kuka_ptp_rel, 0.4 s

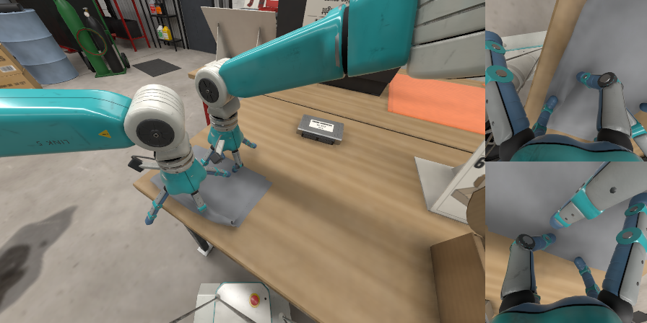R joints 69 -5 -88 39 79 -66 22, 455 40 813, 0 0 -100, 79 61 0, 44, tips 0 -29 123, 96 0 109, 0 28 122, -94 0 111. L joints 43 29 -73 99 -131 83 114, 344 113 813, 0 0 -100, 79 62 0, 45, tips 0 30 123, 96 0 108, 0 -29 122, -96 0 108. Torso joints 557. Base. Head 0 48. Camera 154 0 1150, 67 0 -74, 0 -100 0

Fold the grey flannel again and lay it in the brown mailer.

R: PTP_REL {A1 0.00, A2 0.49, A3 -0.09, A4 0.92, A5 -0.20, A6 0.16, A7 0.43}
R: GRIP(36.7)
R: SET_thumb({thumb_x 0.0, thumb_y 5.2, thumb_z -0.3})
R: SET_middle({middle_x 0.0, middle_y -4.1, middle_z 0.3})
L: PTP_REL {A1 -0.01, A2 -0.03, A3 -0.02, A4 -0.06, A5 -0.04, A6 -0.03, A7 -0.01}
L: GRIP(14.5)
L: SET_thumb({thumb_x 0.0, thumb_y -14.1, thumb_z -4.6})
L: SET_index({index_x -5.1, index_y 0.0, index_z 4.2})
L: SET_middle({middle_x 0.0, middle_y 18.5, middle_z -7.0})
L: SET_ring({ring_x 6.1, ring_y 0.0, ring_z 5.1})
